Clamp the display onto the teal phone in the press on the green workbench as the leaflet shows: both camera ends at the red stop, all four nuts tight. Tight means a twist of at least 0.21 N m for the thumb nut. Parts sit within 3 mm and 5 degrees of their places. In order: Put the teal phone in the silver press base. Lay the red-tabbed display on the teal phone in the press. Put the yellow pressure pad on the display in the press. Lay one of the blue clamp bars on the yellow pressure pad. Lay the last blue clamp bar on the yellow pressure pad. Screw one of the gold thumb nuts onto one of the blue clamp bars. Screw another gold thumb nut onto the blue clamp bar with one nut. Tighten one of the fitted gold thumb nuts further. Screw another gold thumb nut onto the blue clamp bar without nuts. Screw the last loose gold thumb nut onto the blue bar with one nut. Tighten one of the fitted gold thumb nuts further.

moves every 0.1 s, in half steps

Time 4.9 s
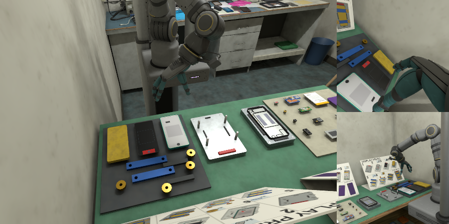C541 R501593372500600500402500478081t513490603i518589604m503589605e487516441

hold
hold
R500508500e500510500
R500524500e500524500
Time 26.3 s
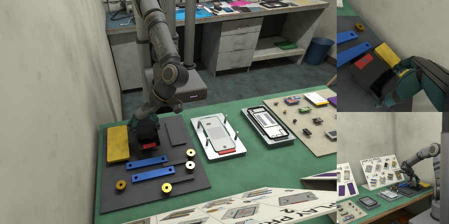C541 R477625366498600499402498478066t512498604i517576606m503577605e482545442

R579456501e517498496
R612476502e522508476
R632488504
R643496505
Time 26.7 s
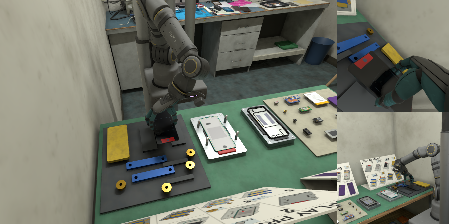C541 R495620367498600499402498479066t512498604i517576606m503577605e485545441

R647498504
R647500504
R646500505e552540438
R646500505501500502500e558546438
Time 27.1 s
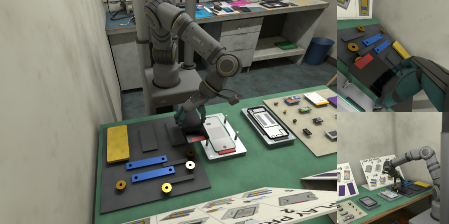C541 R519619368498600499402498479066t512498604i517576606m503577605e492550432

R639502506e566550445
R616508504e562546456
R583514503
R551516501
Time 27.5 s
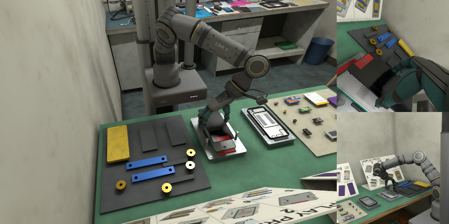C541 R537621368497600500402497479066t512498604i517576606m503577605e502557424

R524516501
hold
R500506500
hold
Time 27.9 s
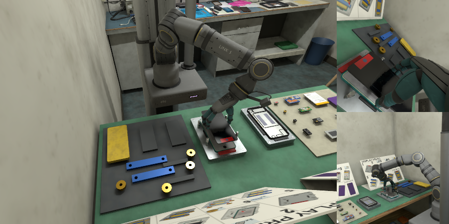C541 R539623368497600500402497479066t512498604i517576606m503577605e504559422

hold
hold
R499512498494498500500
R499524498492498499500
R497532500
